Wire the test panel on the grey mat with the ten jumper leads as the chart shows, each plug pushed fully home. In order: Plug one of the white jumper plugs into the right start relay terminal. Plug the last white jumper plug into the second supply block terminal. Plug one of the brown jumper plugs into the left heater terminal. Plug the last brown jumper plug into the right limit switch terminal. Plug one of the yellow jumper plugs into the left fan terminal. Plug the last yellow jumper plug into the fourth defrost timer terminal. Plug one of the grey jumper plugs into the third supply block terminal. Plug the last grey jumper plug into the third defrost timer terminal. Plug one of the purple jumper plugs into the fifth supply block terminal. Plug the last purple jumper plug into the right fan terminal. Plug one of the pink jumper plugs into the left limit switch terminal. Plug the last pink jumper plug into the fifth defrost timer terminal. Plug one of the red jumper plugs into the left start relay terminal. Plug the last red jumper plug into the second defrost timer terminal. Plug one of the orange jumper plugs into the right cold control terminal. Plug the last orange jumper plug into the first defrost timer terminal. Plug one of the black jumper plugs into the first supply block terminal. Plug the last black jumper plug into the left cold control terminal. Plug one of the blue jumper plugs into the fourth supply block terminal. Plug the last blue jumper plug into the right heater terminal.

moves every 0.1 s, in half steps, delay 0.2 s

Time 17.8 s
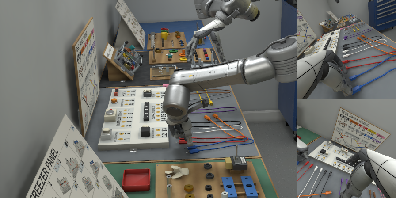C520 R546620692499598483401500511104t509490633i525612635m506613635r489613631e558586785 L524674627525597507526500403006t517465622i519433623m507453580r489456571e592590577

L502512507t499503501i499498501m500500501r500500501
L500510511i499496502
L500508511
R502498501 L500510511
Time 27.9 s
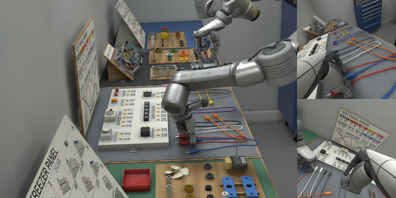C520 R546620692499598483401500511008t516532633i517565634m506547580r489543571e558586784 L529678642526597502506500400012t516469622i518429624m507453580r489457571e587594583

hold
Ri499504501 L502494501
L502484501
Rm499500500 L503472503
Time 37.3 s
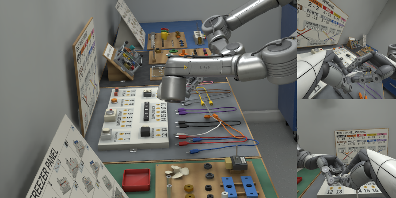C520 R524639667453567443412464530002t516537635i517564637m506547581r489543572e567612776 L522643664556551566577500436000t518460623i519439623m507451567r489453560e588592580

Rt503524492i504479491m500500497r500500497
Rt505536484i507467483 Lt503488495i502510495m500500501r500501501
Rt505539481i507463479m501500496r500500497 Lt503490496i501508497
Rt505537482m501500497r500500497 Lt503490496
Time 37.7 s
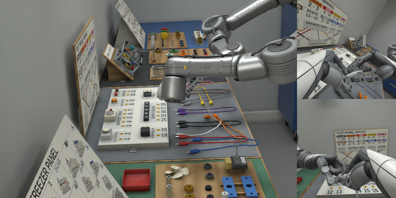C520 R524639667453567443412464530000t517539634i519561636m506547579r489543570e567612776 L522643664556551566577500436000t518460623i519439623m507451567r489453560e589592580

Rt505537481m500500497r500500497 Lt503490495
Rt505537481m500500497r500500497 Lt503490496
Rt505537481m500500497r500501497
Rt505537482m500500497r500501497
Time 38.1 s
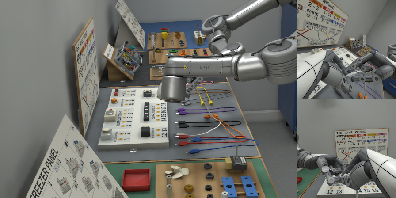C520 R524639667453567443412464530000t517540634i517561636m507547575r489543566e567612776 L522643664556551566577500436000t518460623i519439624m507451568r489454560e589592580

Rt505537482m500500497r500501497
Rt505537481m500500497
Rt505537481m500500497r500501498 Lt502492497i501506497
Rt505537481m500501497 Lt501497499i501502499
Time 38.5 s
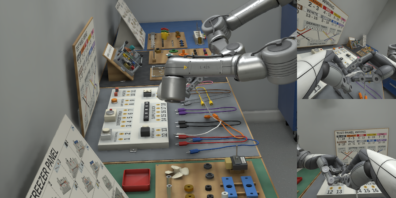C520 R524639667453567443412464530000t517540634i517561636m507548571r489545562e567612776 L522643664556551566577500436000t518460623i519439624m507451568r489454560e588592580

Rt505537481r500502499 Lt500501500i500499500
Rt505537482
Rt505537482 Lt500501500i500499500
Rt505537482 Lt500501500i500499500
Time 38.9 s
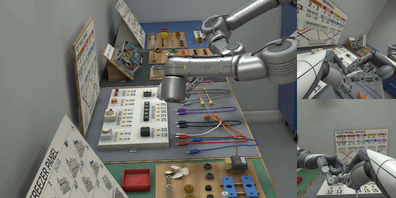C520 R525639667453567443412464530000t517540634i517561636m507549568r489546560e567612776 L522643664556551566577500436000t518461623i519438624m507451568r489454560e588592580

Rt505537482 Lt499503500i499496500
Rt505537482 Lt499507500i499492500m500501503r500501503
Rt505537482 Lt499507500i499489500m500501506r500502506
Rt505537482 Li499492500m500500506r500503507
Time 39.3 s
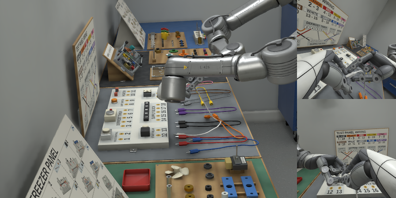C520 R524639667453567443412464530000t517540634i517561636m507549568r489547560e567612776 L522643664556551566577500436004t517463623i519436624m507451568r489454561e588592580

Rt505537482 Li500498500m499500507r500501506
Rt505537482 Lt500501499i500502500m499501506r500500504
Rt505537482 Lr500500503
R503496503t505537482 L497494497m500500502
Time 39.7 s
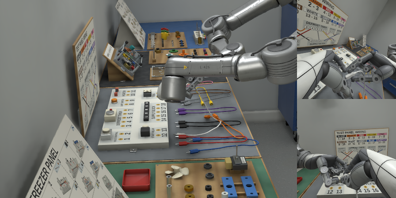C520 R524639667453567443412464530000t517540634i517561636m507549568r489547560e567612776 L522643664556551566576500436014t516469623i518427624m507452577r489456569e588592580

R504492506501498498500t505537482 L490490488
R500480506506494496500t505537482 L477484472m500500501
R490470503514490492500t505537482 L468478460
R468476494524482488500t505537482e467430502 L467466457499500502500
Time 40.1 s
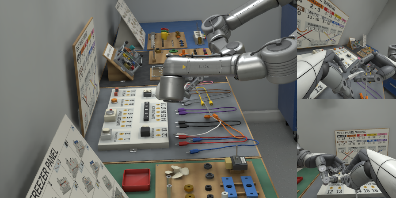C520 R525638668454568443411465529000t517540634i517561636m507549568r489547560e567611776 L520642662556551566576500436013t516470622i518429624m506453579r489457571e588592581

R446488484532476482500t505537482e461412489 L474456462
R437502476538474480500t505537482e464408471 L482442468497500503500
R437516474540474479500t505537482 L490432470494500504500
R441528475543476478500t505537482 L497424473494500504500e498452489
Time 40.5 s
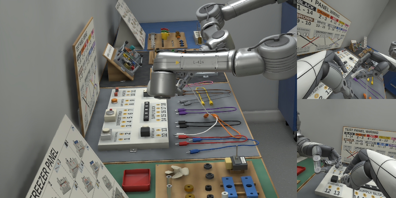C520 R516636665470583452405470509000t517540634i517561636m507549568r489547560e561598776 L513634652555551566577500436013t516470622i518429624m506453580r489457571e586589582

R445538475545478479500t505537482 L500424477496500505500
R453544478544480480500t505537482 L502430479497500503500
R462548481541482483500t505537482 L502440484497500503500
R473548486532488489500t505538481i508462479e512488413 L503454486
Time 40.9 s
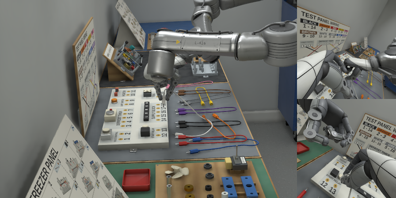C520 R504644660491597478402487485000t517540634i517561636m507549568r489547560e556582763 L512619646553556564577500436013t516470622i518429624m506453580r489457571e587579578

R484544492522492493500t505538481 L504466491
R493540497512496496500t505538481 L504486495
R497534501t505537481 L504502500
R501520503t505537481 L504506501
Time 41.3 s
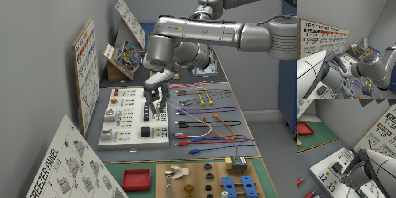C520 R499655657501600499403500475000t517540634i517562636m507549568r489547560e557579746 L512610643552557563577500436013t516470622i518429624m506453580r489457571e589574576

Rt505537481
Rt505537481
Rt505537481 L504498501497500501500
Rt505537481
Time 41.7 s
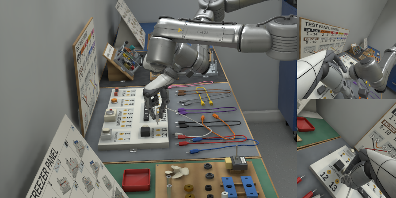C520 R499659657501600500403501475000t517540634i517562636m507549568r489547560e559582744 L512612643552557563577500436013t516470622i518429624m506453580r489457571e589574576

Rt505537481
Rt505537481
Rt505537481
Rt505537481
Rt505537481 L503496503
Rt505537481
Rt505537481
Rt505537481
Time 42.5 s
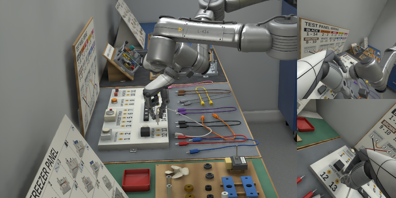C520 R499659657501600500403501475000t517540634i517562636m507549568r489547560e559582744 L512612642552558563577500436013t516470622i518429624m506453580r489457571e589574576

Rt505537481
Rt505537481
Rt505537481
Rt505537481
Rt505537481
Rt505537481
Rt505537481
Rt505537481
Rt505537481
Rt505537481
Rt505537481
Rt505537481
Rt505537481
Rt505537481
Rt505537481
Rt505537481
Rt505537481
Rt505537481
Rt505537481
Rt505537481
Rt505537481
Rt505537481
Rt505537481
Rt505537481
Rt505537481
Rt505537481
Rt505537481
Rt505537481
Rt505537481
Rt505537481
Rt505537481
Rt505537481
Rt505537481
Rt505537481
Rt505537481
Rt505537481
Rt505537481
Rt505537481
Rt505537481
Rt505537481
Rt505537481
Rt505537481
Rt505537481
Rt505537481
Rt505537481
Rt505537481
Rt505537481
Rt505537481
Rt505537481
Rt505537481
Rt505537481
Rt505537481
Rt505537481
Rt505537481
Rt505537481
Rt505537481
Rt505537481
Rt505537481
Rt505537481
Rt505537481
Rt505537481
Rt505537481
Rt505537481
Rt505537481
Rt505537481
Rt505537481
Rt505537481
Rt505537481
Rt505537481
Rt505537481
Rt505537481
Rt505537481
Rt505537481
Rt505537481
Rt505537481
Rt505537481
Rt505537481
Rt505537481
Rt505537481
Rt505537481
Rt505537481
Rt505537481
Rt505537481
Rt505537481
Rt505537481
Rt505537481
Rt505537481
Rt505537481
Rt505537481
Rt505537481
Rt505537481
Rt505537481
Rt505537481
Rt505537481
Rt505537481
Rt505537481
Rt505537481
Rt505537481
R503506503499500504500t505537481
R506518502495500507500t505537481
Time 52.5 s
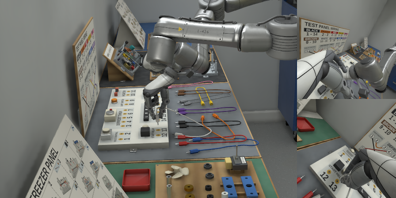C520 R499659657501600500403501475000t517540634i517562636m507549568r489547560e559582744 L512612642552558563577500436013t516470622i518429624m506453580r489457571e589574576

R506520502t505537481
R503514503t505537481
R503510503499500502500t505537481
R504508501t505537481
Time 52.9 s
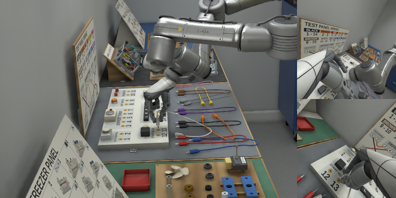C520 R499663657498600498403497475000t517540634i517562636m507549568r489547560e559585745 L512612643552558563577500436013t516470622i518429624m506453580r489457571e589574576

R502506501t505537481
R501506503t505537481
Rt505537481
Rt505537481
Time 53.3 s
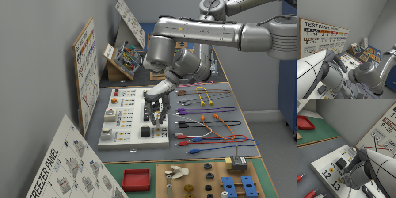C520 R499665657497600498403497475000t517540634i517562636m507549568r489547560e560587744 L512611642552558563577500436013t516470622i518429624m506453580r489457571e589574576

Rt505537481
Rt505537481
R503502503t505537481
R503506503t505537481
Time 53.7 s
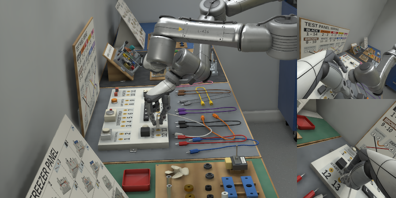C520 R499665657497600498403497475000t517540634i517562636m507549568r489547560e560587744 L512611643552558563577500436013t516470622i518429624m506453580r489457571e589574576

R503512503t505537481e504506489
R503516503t505537481
R503514503t505537481
R503518503t505537481
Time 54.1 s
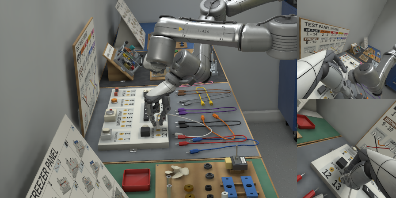C520 R499666657497600498403496475000t517541634i517562636m507549568r489547560e560587744 L512611643552558563577500436013t516470622i518429624m506453580r489457571e589574576

R503520503t505537481
R503520503t505537482
Rt505537481
Rt505537481
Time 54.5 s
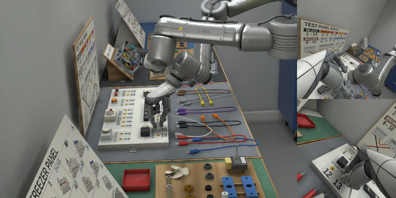C520 R499668657497600498403496475000t517541634i517562636m507549568r489547560e560588743 L512611643552558563577500436013t516470622i518429624m506453580r489457571e589574576

Rt505537481
Rt505537482
Rt505537482
Rt505537482
R501506503t504531486i507467483m500500502r500499501
R501500503t501513494i503485493r500498505
R501500503t499496500i500503499m500499506r500496508
R503500503t499492500i499508499m500498510r500498508
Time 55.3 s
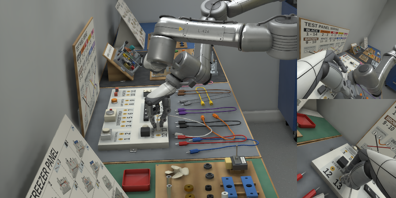C520 R499667657497600498403496475000t517540634i517562636m507549568r489547561e560589743 L512611643552558563577500436013t516470622i518429624m506453580r489457571e589574576

R504496501t499492500i499509500r500499506
R505490498t499494500m499500505
R508482490t500498500i500502500
R510474480m500500501
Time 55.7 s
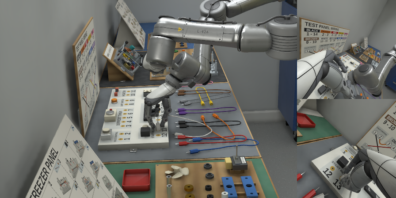C520 R499668657497600498403497475008t516533634i517568635m507547578r489543570e560589743 L512612642552558563577500436013t516470622i518429624m506453580r489457571e589574576

R511460472t500501500
R511446466e503468465
R513442477495502502500
R518448498490504505500
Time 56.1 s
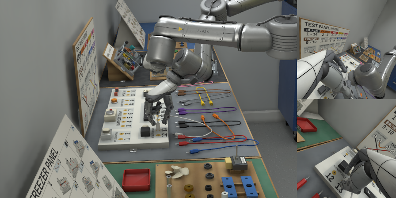C520 R501662653497600498403497475011t515531634i517570635m507547580r489543571e560586741 L512611642552558563577500436013t516470622i518429624m506453580r489457571e589574576

R527452519480510507500 L503498508499504502500
R538448530470514512500 L503500514497508503500
R550448538464518516500 L501512520491516507500
R559448542461522517500e496530582 L500530522486528514500
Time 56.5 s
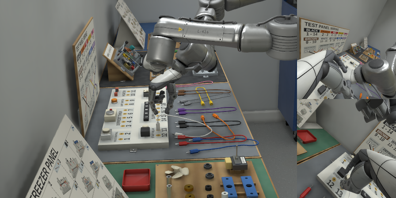C520 R504651650493599490403491479011t515531634i517570635m507547580r489543571e558580746 L512612643553558562576500435013t516470622i518429624m506453580r489457571e589574576

R565454542461524519500e504542572 L502544522484538520500
R567458543461526519500e512554558 L502552522482542523500
R571464544462528520500e518562543 L504556523483544528500
R573470543464528522500e521566529 L505556526485546528500
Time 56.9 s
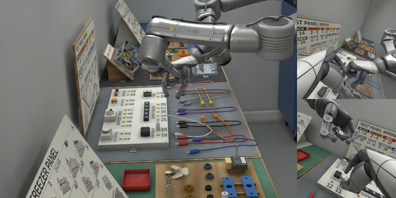C520 R515639658476591465403475499011t515531634i517570635m507547580r489543571e557586764 L512618646557568546562500422013t516470622i518429624m506453580r489457571e582576583

R569482539467526519500e522564515 L506556524487546529500
R558494533473524515500 L507556522489546530500
R541508522480518512500 L507556522492546531500e477518538
R525520512491510507500 L507558520496544533500e485518528
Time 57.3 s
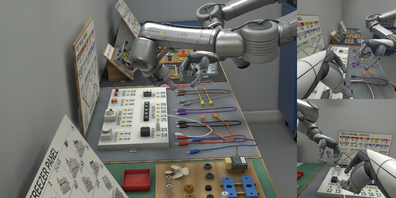C520 R529632667455574449410464527011t515531634i517570635m507547580r489543571e561599772 L512632649553583519532501405013t516470622i518429624m506453580r489457571e574580592

R512516507497504503500 L507558520498544533500
R507506505 L508558518500546532500
L509558516503544531500
L509558516506544530500
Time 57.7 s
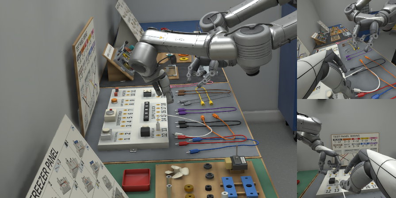C520 R534634670447566447415462538011t515531634i517570635m507547580r489543571e564607771 L512644652537593502503501400013t516470622i518429624m506453580r489457571e571585597

L508556512508542529500
L508552512509540527500
L507544509507530520500
L506538507506518513500
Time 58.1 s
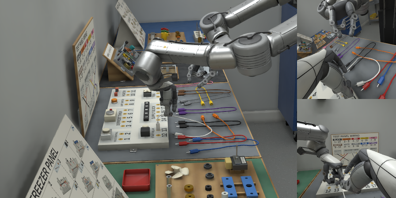C520 R534634670447566447415462538011t515531634i517570635m507547580r489543571e564607771 L512659655511599497465501406013t516470622i518429624m506453580r489457571e572592600

L505524504502510505500
L502508501499504502500
hold
hold
